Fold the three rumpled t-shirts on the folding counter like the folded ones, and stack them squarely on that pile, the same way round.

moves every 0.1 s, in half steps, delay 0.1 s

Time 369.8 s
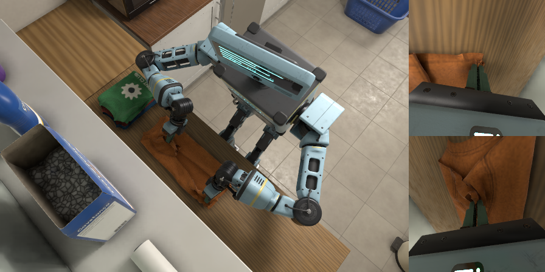C568 R465802369468589466559546566005e441766451 L509805301468589467433454442003e595753282

R501504503 L511502505
R501506506 L513504506
R501506506500500500514 L510502506500500500515
R502502504500500500507 L508500505500500500507
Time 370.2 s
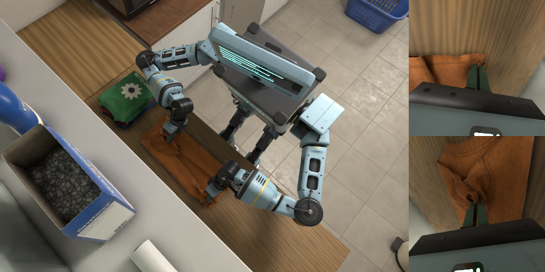C568 R465803370468589466559546566005e441766452 L511805301468589467433454442003e596753282

R501498503500500500509 L505496503500500500507
R502496501 L502496501
R502496501500500500512 L501496503500500500506
R502496501 L501496503
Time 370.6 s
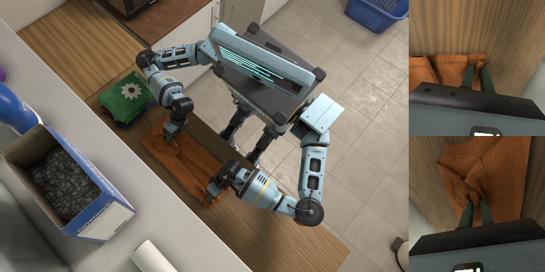C568 R465802370468589466559546566023e441766452 L512805302468589467433454442022e596753281

R501496503 L502496501
L502498501
hold
hold
hold
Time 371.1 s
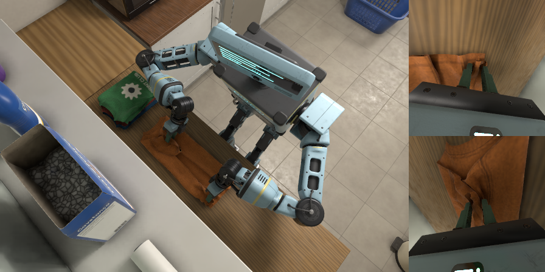C568 R466802371468589466559546566024e441766452 L512804303468589467433454442022e597753281

R507480504504496500505 L506484506504494500505
R515460510508492498500e494472487 L514466511509486501506
R522446509512486496500 L521452515513478501500
R524446508518482494500 L523452519515474502500
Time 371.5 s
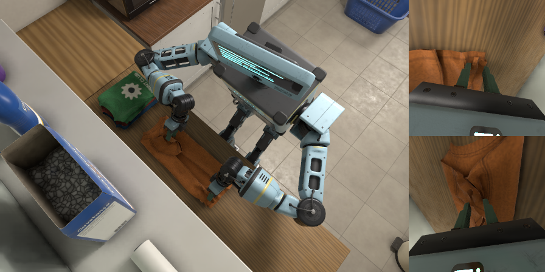C568 R468796372470590469557543570029e440763451 L514799304469590468437456436028e597751281

R518458494515478498500 L523464519515470502500
R512474481512474500503 L523478519512468503503
R507482474511474502500e497472467 L522486518512468503500e500492500
R502484466511474502500e497462467 L522488518512468503500
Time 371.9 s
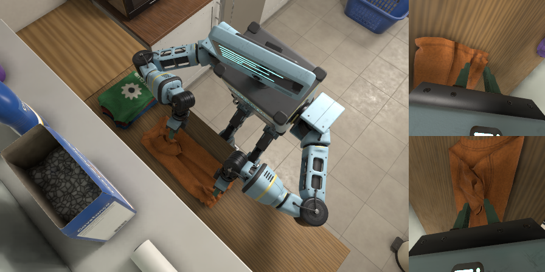C568 R471788370476594474544534583032e439758444 L520792309474592471455462419031e597749281

R499486460510474504500 L522488514512468503500
R499488457510474504503 L520490513514468504504
R499490452510472504500 L519492514514468504500
R497492451511472502500 L518494516511468505500
